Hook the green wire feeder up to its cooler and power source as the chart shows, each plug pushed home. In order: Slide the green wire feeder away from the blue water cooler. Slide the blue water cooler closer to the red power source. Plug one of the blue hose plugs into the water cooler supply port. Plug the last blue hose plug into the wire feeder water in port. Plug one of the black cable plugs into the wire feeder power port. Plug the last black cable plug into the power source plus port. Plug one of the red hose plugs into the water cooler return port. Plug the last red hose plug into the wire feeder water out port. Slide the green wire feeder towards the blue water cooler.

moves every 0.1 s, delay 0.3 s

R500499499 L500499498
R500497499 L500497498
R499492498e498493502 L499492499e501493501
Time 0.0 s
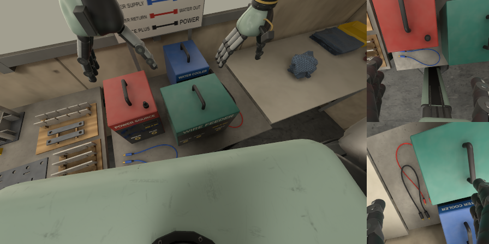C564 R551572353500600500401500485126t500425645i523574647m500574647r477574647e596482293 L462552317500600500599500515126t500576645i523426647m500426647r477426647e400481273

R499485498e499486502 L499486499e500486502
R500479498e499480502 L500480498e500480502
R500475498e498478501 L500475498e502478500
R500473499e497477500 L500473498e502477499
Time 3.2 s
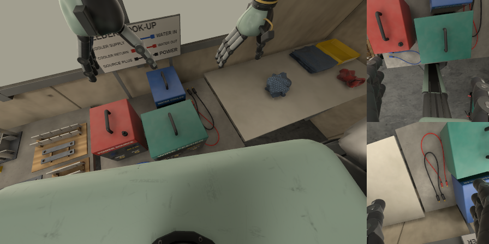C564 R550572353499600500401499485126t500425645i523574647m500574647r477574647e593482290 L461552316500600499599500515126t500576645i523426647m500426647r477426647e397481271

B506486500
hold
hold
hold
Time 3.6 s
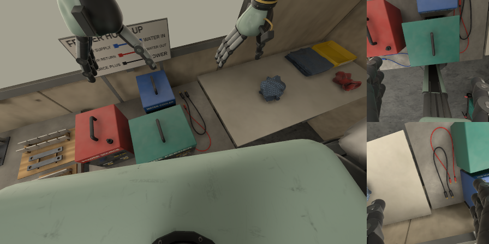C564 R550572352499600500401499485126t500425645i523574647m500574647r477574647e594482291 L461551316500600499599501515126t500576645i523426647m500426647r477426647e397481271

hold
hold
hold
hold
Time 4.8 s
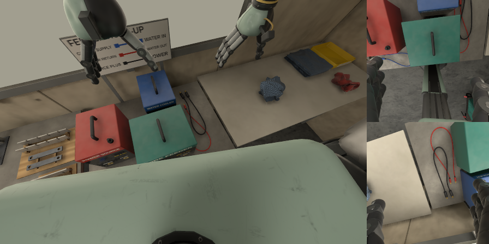C564 R551571353500600500401500485126t500425645i523574647m500574647r477574647e597482293 L462555317500600498599500516126t500574645i523428647m500428647r477428647e401481274

L505549497494495498500t500492500i500511500m500511500r500511500e497526527
R499499498 L504548497494495498500t500494500i500511500m500511500r500511500e497527526
L504548497495495498500t500495500i500511500m500511500r500511500e499528526
L505547497495495498500t500494500i500511500m500511500r500511500e500529524
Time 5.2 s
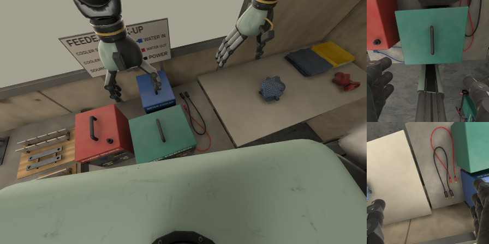C564 R551572353500600500401500485126t500425645i523574647m500574647r477574647e596482293 L464574316502599489597501522103t500562645i523441647m500441647r477441647e400487281

L505549497495496498500t500493499i500511500m500511500r500511500e501531523
L505548498496496498500t500491499i500510500m500510500r500510500e502531522
L505550498496496498500t500490500i500505500m500505500r500505500e503532521
L503550497t500490500i500504500m500504500r500504500
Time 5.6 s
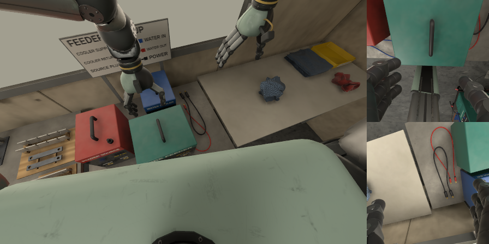C564 R551572353500600500401500485126t500425645i523574647m500574647r477574647e597482293 L467595315505598481596501530085t500556646i523454647m500454647r477454647e400499292

L501549496499499499500t500490500
L500542497500499499500t500499500i500503500m500503500r500503500
L500536497t500488499i500509499m500509499r500509499
L499526498t500499500i500501500m500501500r500501500
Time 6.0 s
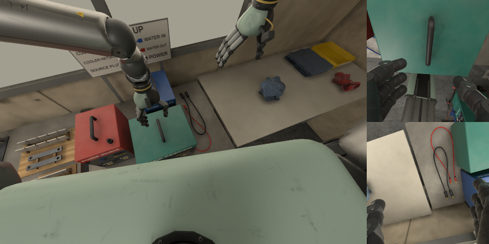C564 R551572353500600500401500485126t500425645i523574647m500574647r477574647e597482292 L469617314508597476594500533068t500546645i523461647m500461647r477461647e402512301

L499518499t500498500i500500499m500500499r500500499
L500509499t500500499i500496500m500496500r500496500
Lt500499500
hold
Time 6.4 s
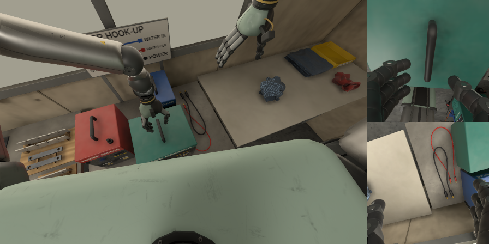C564 R551571352500600500401500485126t500425645i523574647m500574647r477574647e597482292 L469632314509597476594500534056t500540645i523466647m500466647r477466647e403523305

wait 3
L499499498
L499498498
hold
hold
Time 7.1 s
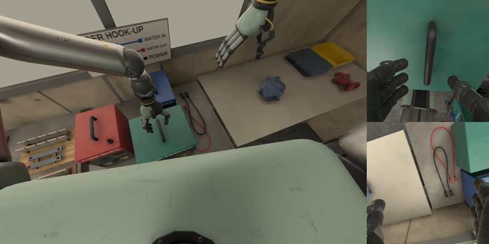C564 R551571353500600500401500485126t500425645i523574647m500574647r477574647e597482292 L469633314509597476594500534059t500539645i523463646m500463646r477463646e403525306

hold
L499509499
L499518499
L499523499e506512506
L500525500
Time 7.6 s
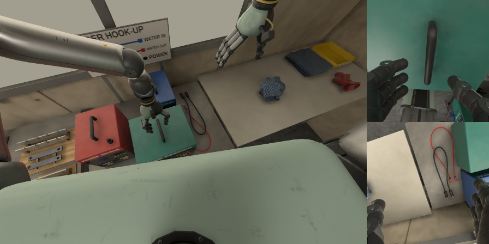C564 R551571353500600500401500485126t500425645i523574647m500574647r477574647e597482292 L469633314509597476594500534059t500539645i523463646m500463646r477463646e403524306

L501521499
L501514499
L500507499
L499502498
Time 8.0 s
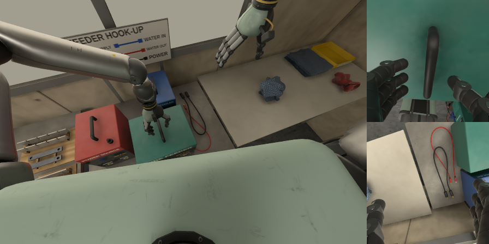C564 R551572353500600500401500485126t500425645i523574647m500574647r477574647e597482292 L469643314509597476594500534059t500539645i523463646m500463646r477463646e405530308

hold
hold
Lt500498500i500502500m500502500r500502500
Lt500495500i500505500m500505500r500505500
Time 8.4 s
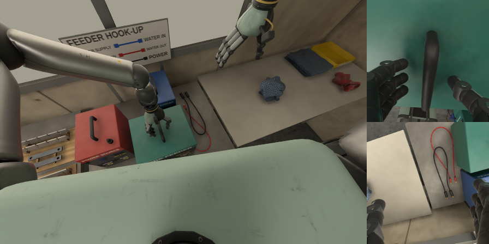C564 R551572352500600500401500485126t500425645i523574647m500574647r477574647e597482292 L469647314509597476594500534059t500539645i523463646m500463646r477463646e406533309

hold
Lt500495500i500505500m500505500r500505500
Lt500495500i500505500m500505500r500505500
Lt500495500i500505500m500505500r500505500
Lt500495500i500505500m500505500r500505500
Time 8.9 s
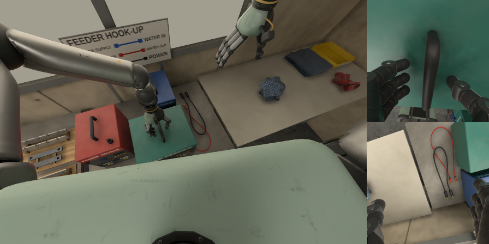C564 R551572353500600500401500485126t500425645i523574647m500574647r477574647e597482292 L469647314509597476594500534053t500536645i523466646m500466646r477466646e406533309

Lt500495500i500505500m500505500r500505500
Lt500494500i500505500m500505500r500505500
Lt500494500i500505500m500505500r500505500
Lt500494500i500505500m500505500r500505500
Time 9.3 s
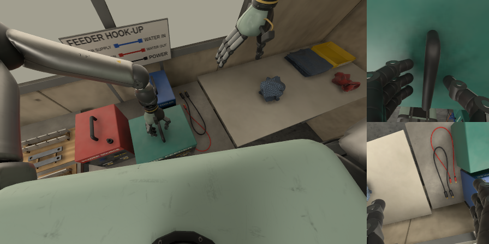C564 R551572353500600500401500485126t500425645i523574647m500574647r477574647e597482292 L469647314509597476594500534043t500531645i523471646m500471646r477471646e406533309

Lt500494500i500505500m500505500r500505500
Lt500494500i500505500m500505500r500505500
Lt500494500i500505500m500505500r500505500
Lt500494500i500505500m500505500r500505500
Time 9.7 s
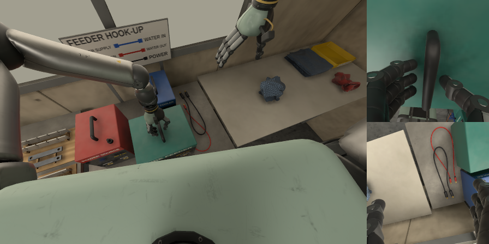C564 R551572353500600500401500485126t500425645i523574647m500574647r477574647e597482292 L469647314509597476594500534031t500525645i523477646m500477646r477477646e406533309

Lt500494500i500505500m500505500r500505500
Lt500495500i500505500m500505500r500505500
Lt500495500i500505500m500505500r500505500
Lt500495500i500505500m500505500r500505500
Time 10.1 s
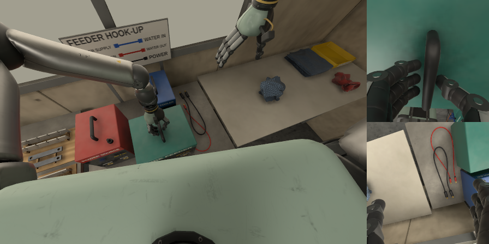C564 R551572353500600500401500485126t500425645i523574647m500574647r477574647e597482292 L469647314509597476594500534019t500519645i523482646m500482646r477482646e406533309

Lt500495500i500505500m500505500r500505500
Lt500494500i500505500m500505500r500505500
Lt500500499i500505500m500505500r500501500
Li500505500m500505500r500500499
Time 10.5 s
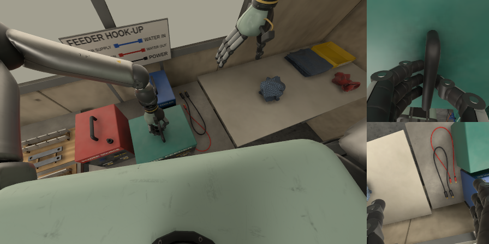C564 R551572353500600500401500485126t500425645i523574647m500574647r477574647e597482292 L469647314509597476594500534008t500514645i523488647m500488647r477488647e406533309

Lt500493497i500502499m500502499r500505498
Lt500480491i500507496m500507496r500511496
Lt500470483i500512493m500512493r500517493
Lt500469480i500513493m500514492r500519491
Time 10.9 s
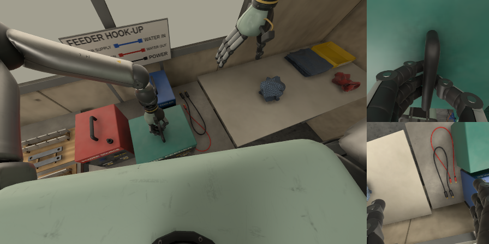C564 R551572353500600500401500485126t500425645i523574647m500574647r477574647e596482292 L469647314509597476594500534002t500513645i523493647m500493647r477489647e406533309

Lt500471481m500514493r500519491
Lt500473483i500506497r500519491
L498496495t500474484
L499496491
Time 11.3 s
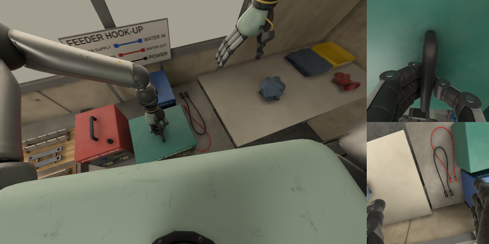C564 R551572352500600500401500485126t500425645i523574647m500574647r477574647e596482292 L469647314509597476594500534000t500507643i523501642m500495645r477491647e406533309

L502496484r500519491
L506496476t500474482i500506497r500517492
L510495470t500474482m500516492
L513495466
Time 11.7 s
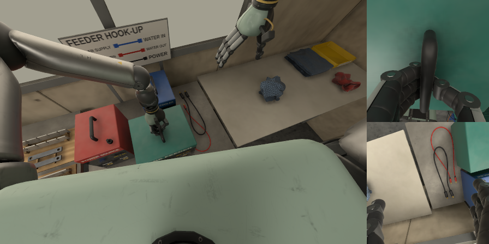C564 R551572352500600500401500485126t500425645i523574647m500574647r477574647e596482291 L470648313509597477594500534000t500506643i523502642m500495645r477492646e406533308

L515494461
L519494452
L521493451t500475483
L522493455
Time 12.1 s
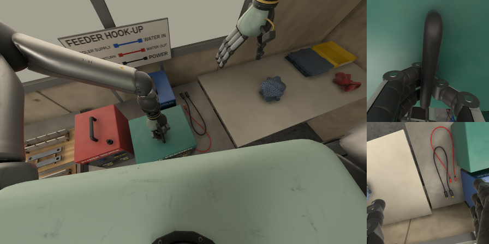C564 R551572351500600500401500485126t500425645i523574647m500574647r477574647e598482290 L472648306508597479594500535000t500504642i523506640m500493646r477495645e407534308

L526493462e517505506
L529494471e521502508
L533494482
L538494491
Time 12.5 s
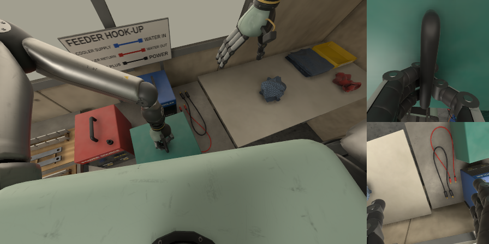C564 R551571351500600500401500485126t500425645i523574647m500574647r477574647e598482289 L478648293508597478594500534000t500503642i523505641m500492646r477495645e411537310

L542494498
L545494503t500480485i500512495
L548494508
L550493512t500483488r500523490
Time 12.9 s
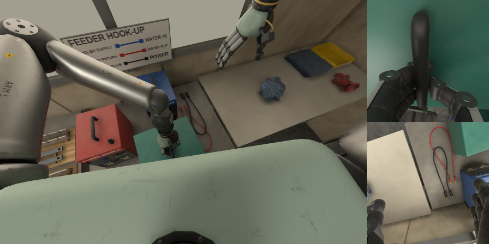C564 R551572352500600500401500485126t500425645i523574647m500574647r477574647e599482292 L487649288507597477594501534000t500500641i523497644m500489647r477490647e422539314

L550494515i500519492
L546494516
L540494515
L534494513
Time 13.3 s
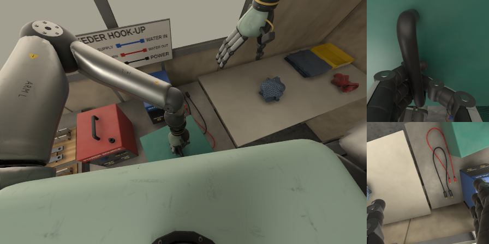C564 R552572353500600501401500485126t500425645i523574647m500574647r477574647e599482293 L499649290508597477594501534000t500497639i523490646m500488648r477487648e433541318

L527494510
L522494507
L518494506
hold
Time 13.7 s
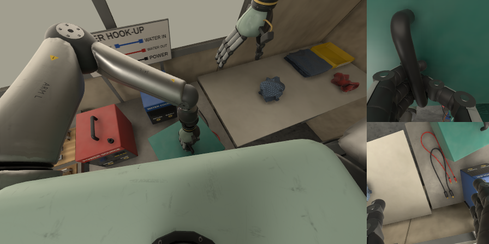C564 R551572353500600500401500485126t500425645i523574647m500574647r477574647e597482293 L510649294508597477593501536000t500497639i523489646m500488648r477489647e441542318

hold
hold
L510494508499499499500
L503494512499495498500
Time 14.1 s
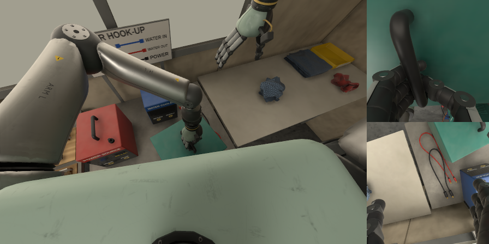C564 R551572353500600500401500485126t500425645i523574647m500574647r477574647e598482294 L512649295508597477593501536000t500497639i523489646m500488648r477489648e444543318

L492495516499493499500
L482495521500492500500t500483487e476492498
L478494525500493500500i500515494
L478493526499496500500t500481486i500512495m500522490
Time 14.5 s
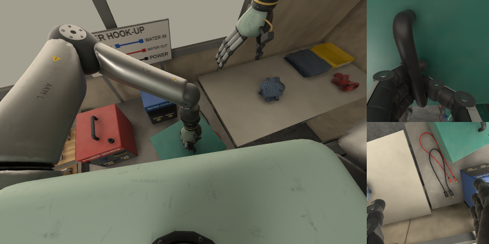C564 R551572353500600500401500485126t500425645i523574647m500574647r477574647e597482294 L511649295510597477592500539000t500497640i523491645m500488648r477489648e439543318

L487492527m500522490
L497492527500501500500
L510492528502502500500
L520492531502503500500
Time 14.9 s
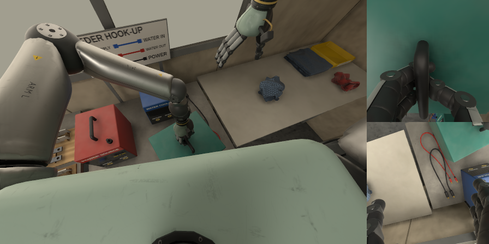C564 R550572353499600500401499485126t500425645i523574647m500574647r477574647e595482293 L502649302513597478588500548000t500499641i523502642m500489647r477495646e428542317

L525492532500504499500r500519491
L528492531500504499500
L528492528t500484488r500524489
L527492524
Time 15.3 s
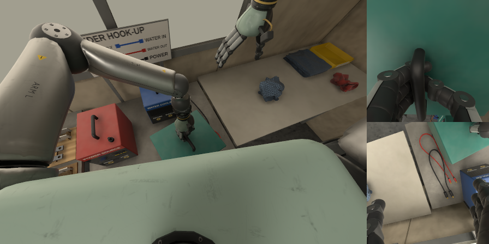C563 R551571354500600501401500485126t500425645i523574647m500574647r477574647e597483297 L505649309511597477589501546000t500496639i523495644m500488648r477489648e434542320

L523492519500502499500
hold
L516492511500502500500
hold
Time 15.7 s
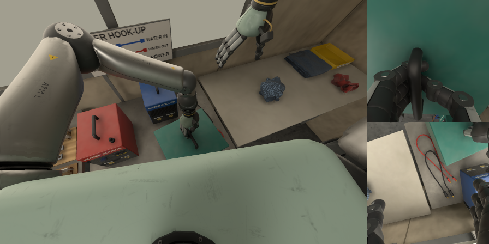C564 R551572354500600500401500485126t500425645i523574647m500574647r477574647e598483295 L511649312511597477590500544000t500494638i523492644m500486648r477484649e441542319

hold
hold
hold
L502493499t500489492i500513496m500519493r500520492
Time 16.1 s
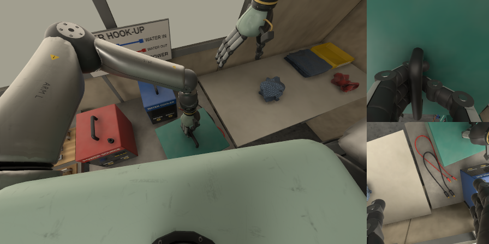C564 R551572353500600500401500485126t500425645i523574647m500574647r477574647e598482294 L512649313511597477590500543000t500494638i523493644m500487648r477485649e441542318

L493493492t500496497i500505499m500507498r500507498
L493493492t500499500i500498501m500499500r500497501
Lt500498498i500495501
L497493494t500498498i500495501m500498500r500495501
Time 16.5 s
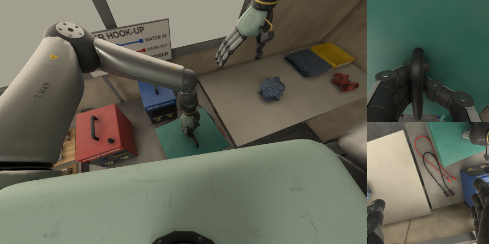C564 R551572353500600500401500485126t500425645i523574647m500574647r477574647e597482293 L511649312512597477590499543000t500495639i523496644m500487648r477487648e439542318

Li500497500r500497500
Lt500498497i500496500m500497500r500496500
L497496497t500505499i500492501m500495499r500495499
L498488497t500513500i500487502m500493499r500494499
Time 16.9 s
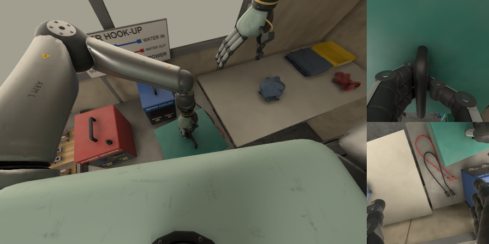C564 R550572352499600500401499485126t500425645i523574647m500574647r477574647e596482291 L508648310511597477591500542000t500501642i523494645m500485649r477485649e435541316

L499478497t500520500i500485502m500492498r500493498
L497468499500498500500t500523500i500485501m500490499r500492498
L496462503500495500500t500522500i500484500m500489499r500491499
L492466508500490500500t500515501i500486500m500488500r500489499e484479495
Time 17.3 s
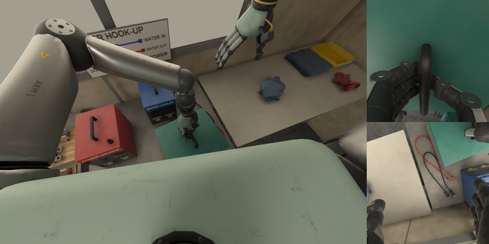C564 R551572352500600500401500485126t500425645i523574647m500574647r477574647e596482292 L508646310511597476591500542010t500510643i523486645m500482648r477480648e436539316

L490474511500485500500t500511501i500487500m500488500r500489500
L489482513500482500500t500507501i500491500m500491500r500491500
L488487513500482500500t500505501i500495500m500495500r500495500
L488491512500482500500i500499500m500499500
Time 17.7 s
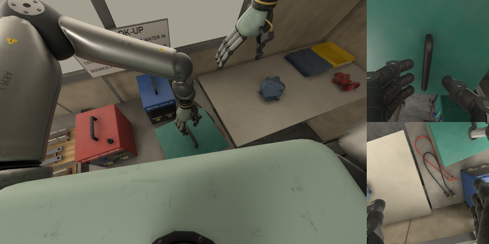C564 R551572353500600500401500485126t500425645i523574647m500574647r477574647e596482293 L507632312513597478587500549044t500532644i523468647m500470647r477471647e430531316

L488493512500482500500i500501500
L488494513500482500500i500502500
L488493513500482500500
L488494513500481500500
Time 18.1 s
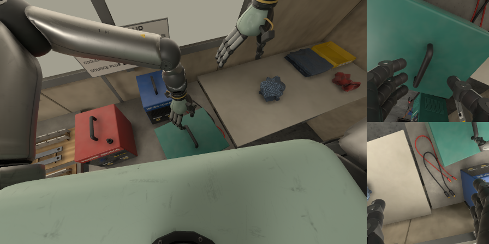C564 R551571353500600500401500485126t500425645i523574647m500574647r477574647e596482292 L502625318518597482571500571059t500538645i523460647m500462647r477463647e421528313

L488495513500481500500
L488495512500482499500
L488494512500482499500
L488494512500482500500
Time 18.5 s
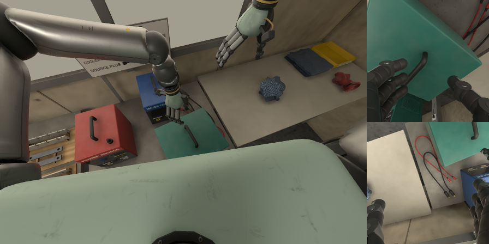C564 R551571353500600500401500485126t500425645i523574647m500574647r477574647e596482292 L497623324523597488548500588059t500539645i523462647m500462647r477462647e414529312

L487495511500482501500
L488495512501482500500e489498495
L489494513501482500500
L489494513500481500500
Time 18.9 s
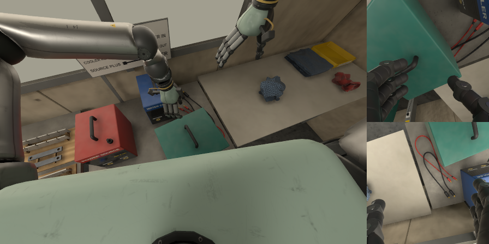C564 R551571353500600500401500485126t500425645i523574647m500574647r477574647e597482292 L493621330526596494523500597059t500539645i523462647m500462647r477462647e408530309

L489495513500482500500
L489496512500482500500
L489497512500482500500
L489497513500482500500
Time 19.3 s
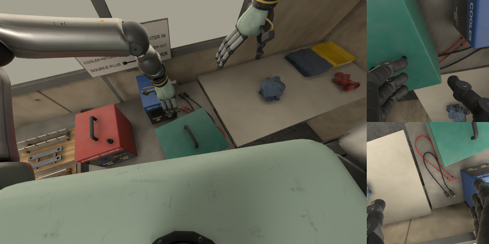C564 R551571353500600500401500485126t500425645i523574647m500574647r477574647e597482292 L488619336526597502495500600059t500539645i523462647m500462647r477462647e403530307

L489497512500482500500
L489498513501481500500
L489499513501482500500
L489499513500482500500
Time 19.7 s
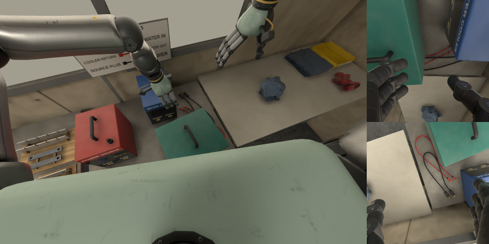C564 R551571353500600500401500485126t500425645i523574647m500574647r477574647e597482292 L483618343525597508468500595059t500539645i523462647m500462647r477462647e401531306

L489499512500482500500e500499500
L489499512500482500500
L489499513500481500500
L489501513500481500500
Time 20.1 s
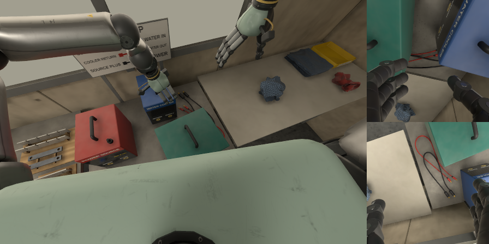C564 R551571352500600500401500485126t500425645i523574647m500574647r477574647e597482292 L479618349522596515443500582059t500539645i523462647m500463647r477462647e399532306

L489501513501482500500
L489501513501482500500
L489501512500482500500
L489501512500482500500
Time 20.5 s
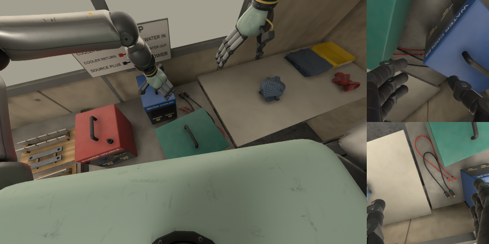C564 R551572352500600500401500485126t500425645i523574647m500574647r477574647e597482292 L473618356516597521420500560059t500539645i523462647m500463647r477462647e399533306

L490501513500482500500
L490501513500482500500
L489501513500481501500
L489500513500481501500e511498505
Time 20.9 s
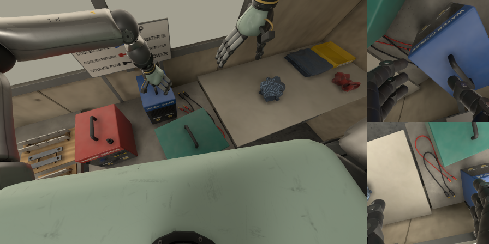C564 R551572352500600500401500485126t500425645i523574647m500574647r477574647e597482292 L469619361511596524408500540059t500539645i523462647m500463647r477462647e401533307

L489500513501482500500e509498504
L489501513501482500500e510497504
L489503512500482500500e513496505
L490503513500482500500e514496505
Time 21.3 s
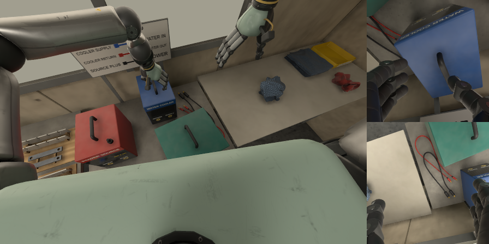C564 R551572352500600500401500485126t500425645i523574647m500574647r477574647e597482292 L465620368503597525401500513059t500539645i523462647m500463647r477462647e404534308

L489505513500482500500e514503506
L491509511500485500500
L493514509501488500500
L496517504501493500500
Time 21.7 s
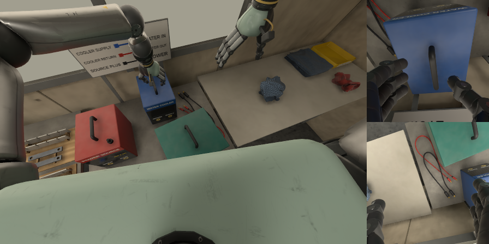C564 R551572352500600500401500485126t500425645i523574647m500574647r477574647e597482292 L460621374496597526401500485059t500539645i523462647m500463647r477462647e409532310

L498516500
L498510498
L499503498
hold
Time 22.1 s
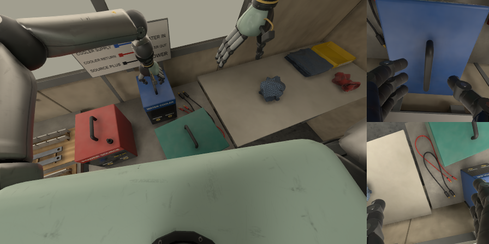C564 R551572352500600500401500485126t500425645i523574647m500574647r477574647e597482292 L457627378492597525405500468059t500539645i523462647m500463647r477462647e412536312

hold
L499507498500500500500
L498516497
L498522497
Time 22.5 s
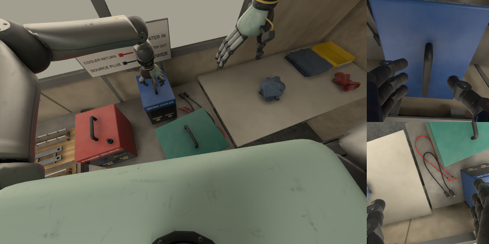C564 R551572352500600500401500485126t500425645i523574647m500574647r477574647e597482292 L457629378492596525405500468059t500539645i523462647m500463647r477462647e412538312

L497523497
L498519497
L499513497
L500506498
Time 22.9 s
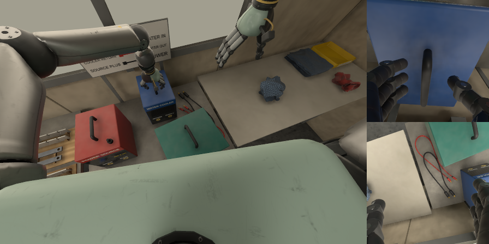C564 R551572352500600500401500485126t500425645i523574647m500574647r477574647e597482292 L457637378492597525405500468059t500539645i523462647m500463647r477462647e412541312

hold
hold
L499499498t500498500i500502500m500502500r500502500
Lt500495500i500505500m500505500r500505500
